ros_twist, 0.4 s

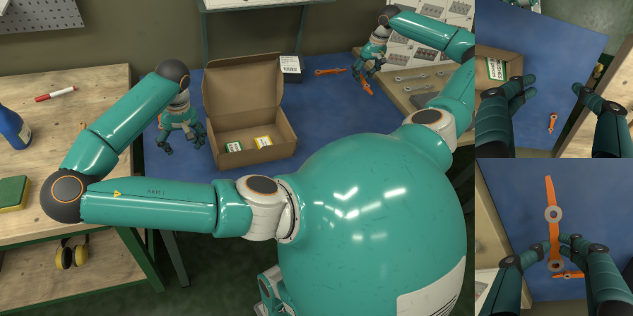R 489 -464 921, 1 0 -100, 29 96 0, 10, tips 0 -13 145, 12 14 146, -12 15 147. L 381 294 992, 5 1 -100, 2 100 1, 56, tips 0 37 145, 12 -36 146, -12 -35 146. Base. Camera -157 410 1608, 55 -29 -78, -44 -90 3

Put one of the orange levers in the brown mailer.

right_twist: {linear: {x: -0.003, y: 0.003, z: 0.013}, angular: {x: 0.00, y: 0.00, z: 0.02}}
right_gripper: {position: 0.000}
right_thumb: {thumb_x: 0.000, thumb_y: 0.000, thumb_z: 0.000}
right_index: {index_x: 0.000, index_y: 0.000, index_z: 0.000}
right_middle: {middle_x: 0.000, middle_y: 0.000, middle_z: 0.000}
left_twist: {linear: {x: 0.000, y: 0.000, z: 0.000}, angular: {x: 0.00, y: 0.00, z: 0.00}}
left_gripper: {position: 0.055}
left_thumb: {thumb_x: 0.000, thumb_y: 0.000, thumb_z: 0.000}
left_index: {index_x: 0.000, index_y: 0.000, index_z: 0.000}
left_middle: {middle_x: 0.000, middle_y: 0.000, middle_z: 0.000}
cmd_vel: {linear: {x: 0.000, y: 0.000}, angular: {z: 0.000}}
